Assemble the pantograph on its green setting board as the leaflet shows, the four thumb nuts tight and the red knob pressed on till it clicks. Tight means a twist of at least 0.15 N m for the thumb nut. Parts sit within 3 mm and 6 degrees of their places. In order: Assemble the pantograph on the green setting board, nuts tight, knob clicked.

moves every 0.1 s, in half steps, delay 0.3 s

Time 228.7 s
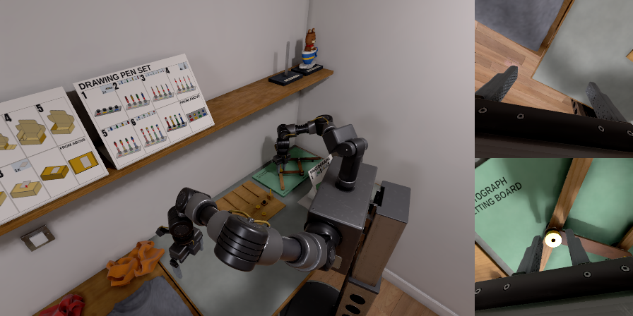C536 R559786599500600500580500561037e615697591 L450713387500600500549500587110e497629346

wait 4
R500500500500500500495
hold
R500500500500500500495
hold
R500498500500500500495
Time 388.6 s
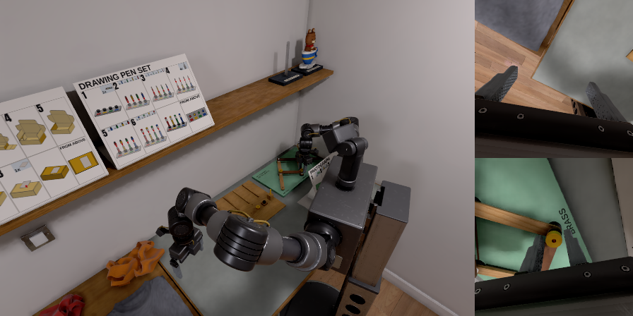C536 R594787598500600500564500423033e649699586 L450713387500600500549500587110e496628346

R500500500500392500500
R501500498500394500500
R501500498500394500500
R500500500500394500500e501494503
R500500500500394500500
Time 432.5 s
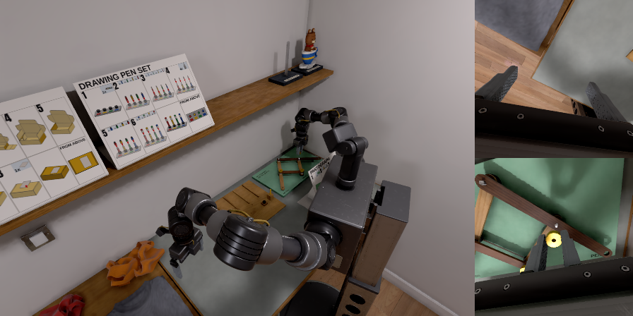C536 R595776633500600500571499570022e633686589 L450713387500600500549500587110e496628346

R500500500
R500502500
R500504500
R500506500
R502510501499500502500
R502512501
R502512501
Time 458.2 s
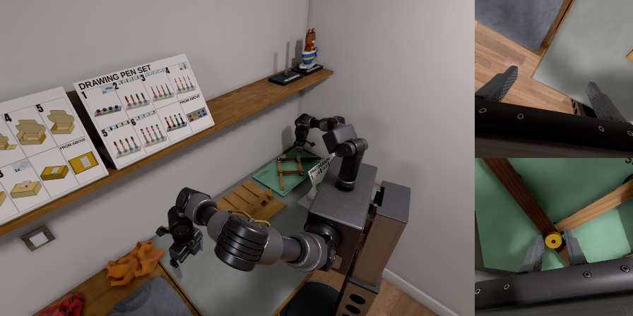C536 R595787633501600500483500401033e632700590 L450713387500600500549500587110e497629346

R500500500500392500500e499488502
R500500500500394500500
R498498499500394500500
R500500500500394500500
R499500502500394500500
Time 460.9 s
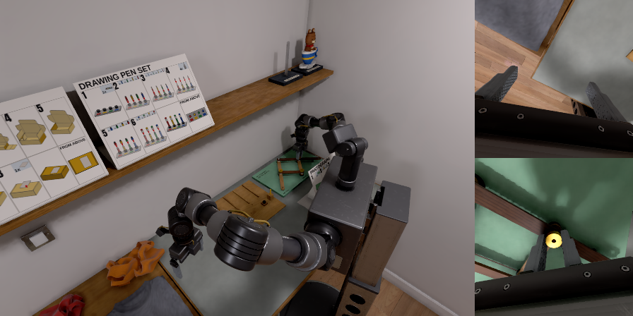C536 R595787633500600500571500570023e631695590 L450713387500600500549500587110e497628346

R500500500500500500497
R500500500500500500497
R500500500500500500497
R500500500500504500497
R500500500500520500497
R500500500500540500497
R500500500500564500497
R500500500500584500497
R500500500500594500497
R500500500500596500497
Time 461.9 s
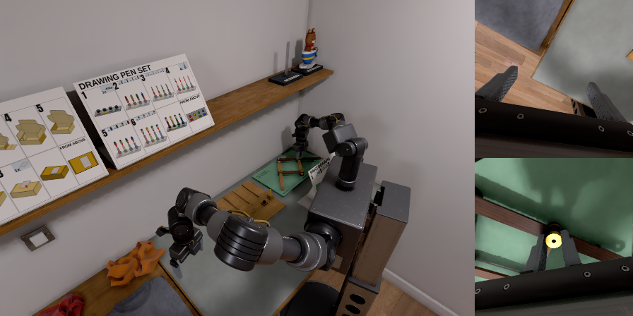C536 R595787633500600500586500551023e631695590 L450713387500600500549500587110e497628346

R500500500500594500497
R500500500500596500497
R500500500500596500497
R501500498500596500497e503500499
R501500498500594500497
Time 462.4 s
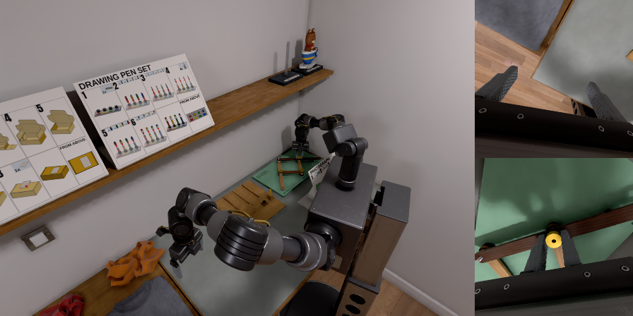C536 R595787633500600500597500474023e632697590 L450713387500600500549500587110e497628346

R501500498500596500497
R500500500500596500497
R500500500500596500497
R500500500500596500497
R500500500500596500500
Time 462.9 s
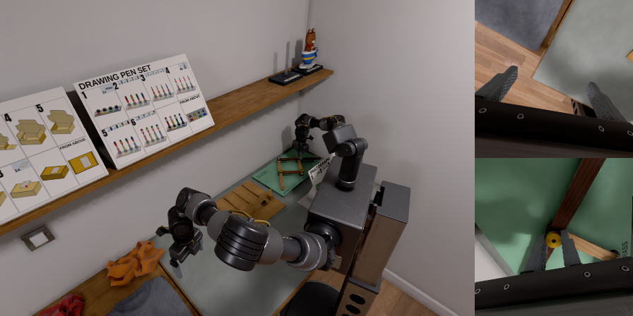C536 R595787633500600500548500412023e632698590 L450713387500600500549500587110e497629346

R500500500500596500500
R500500500500596500500
R500500500500594500497
R500500500500590500497e497500501
R500500500500576500497
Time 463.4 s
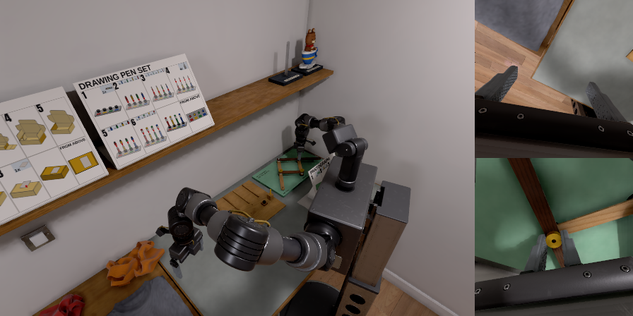C536 R595787633500600500469500405023e632700590 L450713387500600500549500587110e497629346

R500500500500556500497
R500500500500530500497
R500500500500512500497
R500500500500502500497
R500500500500500500497
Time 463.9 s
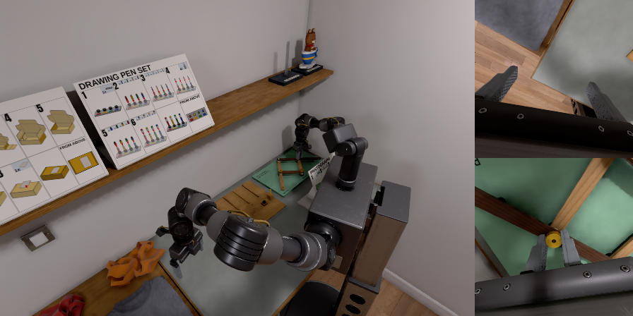C536 R595787633500600500424500436023e632701590 L450713387500600500549500587110e496628346

R500500500500500500510
hold
hold
hold
hold
R501500498500486500500
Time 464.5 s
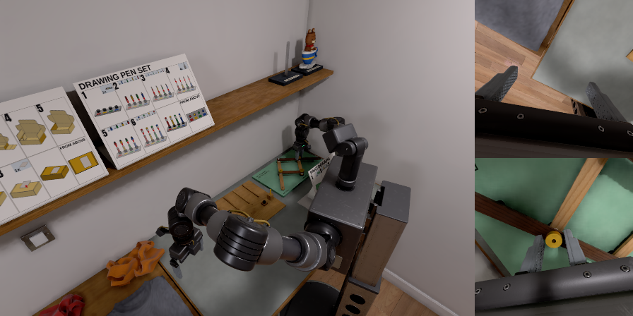C536 R595787633500600500423500436033e632701590 L450713387500600500549500587110e496628346

R501500498500468500500
R500498500500440500500
R500498500500416500500
R500498500500400500500
R500500500500394500500
R500500500500394500500
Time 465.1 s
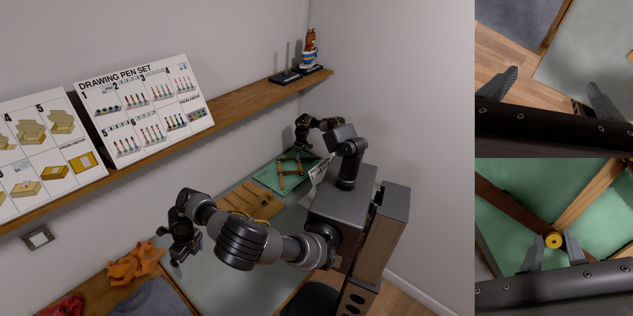C536 R595787633500600500450500414033e632700590 L450713387500600500549500587110e496628346

R500500500500394500500e499488502
R500500500500394500500
R500498500500394500500
R501500498500392500500
R500500500500392500500
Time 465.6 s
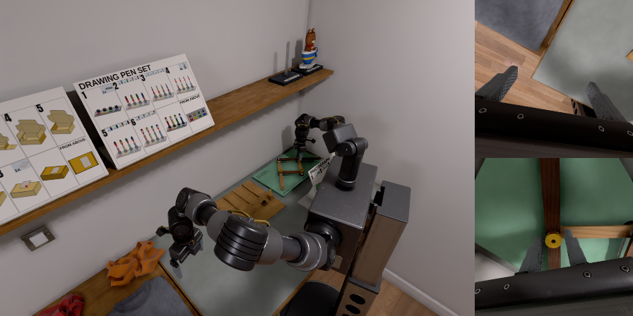C536 R595787633500600500536500407033e632698590 L450713387500600500549500587110e497628346

R500500500500394500500
R499500502500394500500
R500500500500394500500
R500498500500394500500
R500498500500394500500e500486500
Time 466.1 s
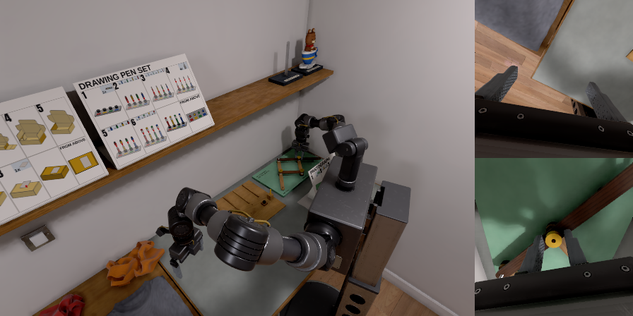C536 R595787633500600500595500470033e632697590 L450713387500600500549500587110e497628346

R501500498500394500500 Le500500500
R500500500500406500500
R500498500500426500500
R502502501500452500500
hold
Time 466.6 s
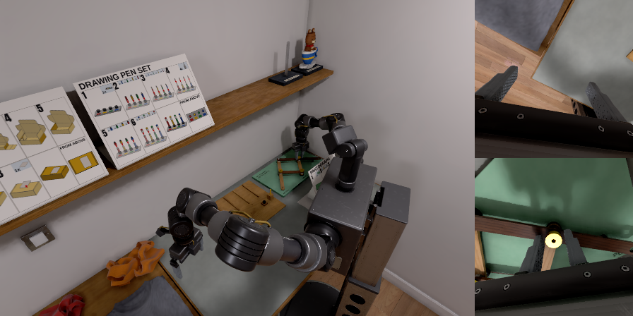C536 R595787633500600500584500554033e631694590 L450713387500600500549500587110e497628346

hold
R500498500500500500497
R500498500500500500497
hold
R500500500500500500497
R500500500500500500497
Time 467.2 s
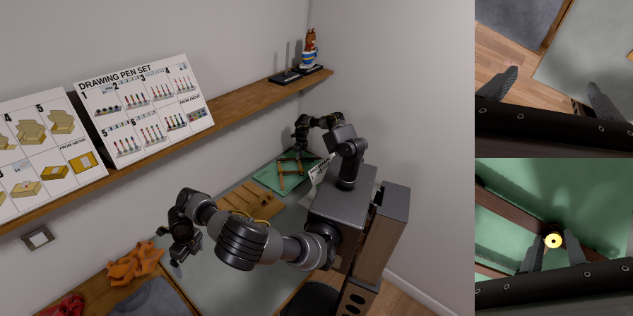C536 R595787633500600500571500570033e631694590 L450713387500600500549500587110e497628346

hold
R501500498500500500497
hold
R500500500500500500497
hold
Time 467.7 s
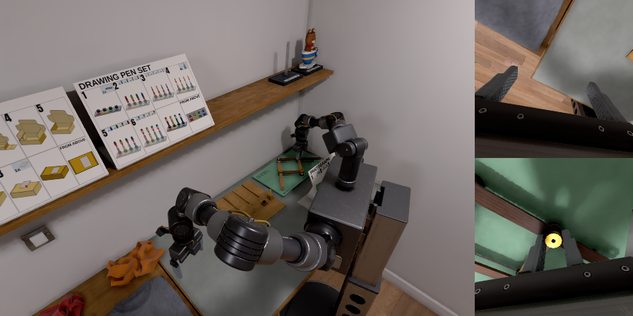C536 R595787633500600500571500570024e631694590 L450713387500600500549500587110e497628346

R500500500500500500497
R500500500500500500497
R500500500500500500497
R500500500500500500497
R500500500502500501497
R500500500502500501497
R500500500500500500497
R500500500500500500497
R500500500500504500497
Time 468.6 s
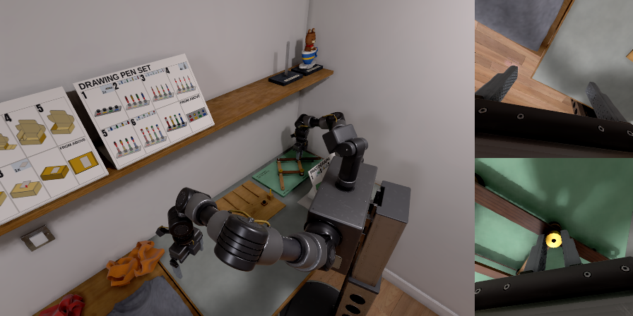C536 R595787633500600501571500570023e632694590 L450713387500600500549500587110e497628346

R500500500500520500497
R500500500500540500497
R500500500500566500497
R500500500500584500497
R500500500500594500497
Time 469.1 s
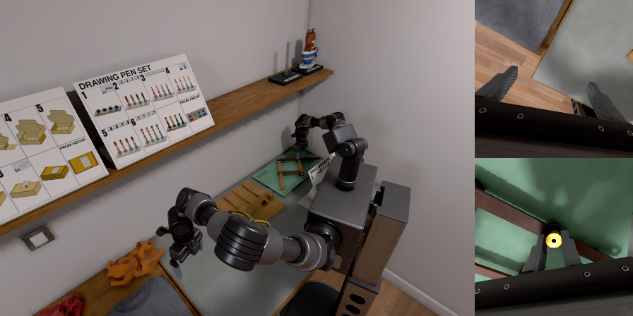C536 R595787633500600500579500561023e631694590 L450713387500600500549500587110e497628346

R500500500500596500497
R500500500500598500497
R500500500500596500497
R500500500500596500497
R500500500500596500497
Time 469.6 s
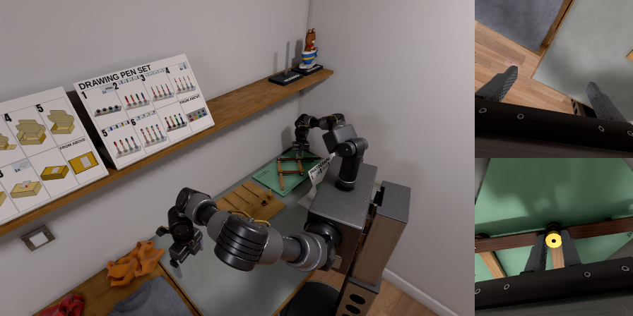C536 R595787633500600500599500490023e632696590 L450713387500600500549500587110e497628346

R500500500500596500497
R500500500500596500497
R500502500500596500497
R500502500500596500497
R501502498500596500497
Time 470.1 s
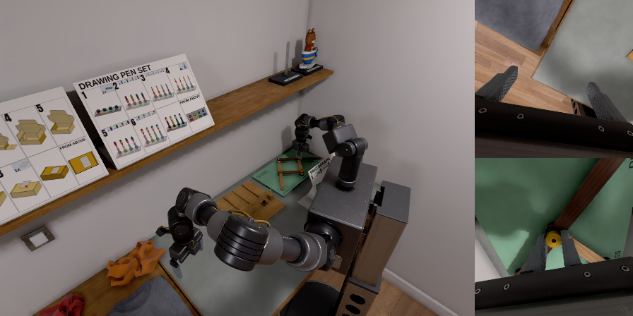C536 R595787633500600500562500421023e632698590 L450713387500600500549500587110e497628346

R501502498500594500500
R501502498500596500497
R501502498500596500500e499500502
R501502498500596500500
R501502498498592499500
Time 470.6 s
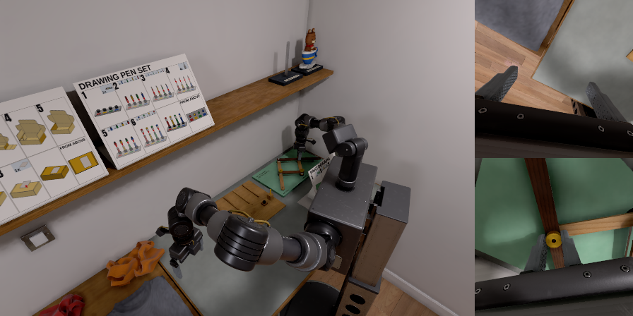C536 R595787633500600500486500401023e632700590 L450713387500600500549500587110e497628346

R501502498498576499500
R501502498499556502500
R500502500499530502500
hold
hold
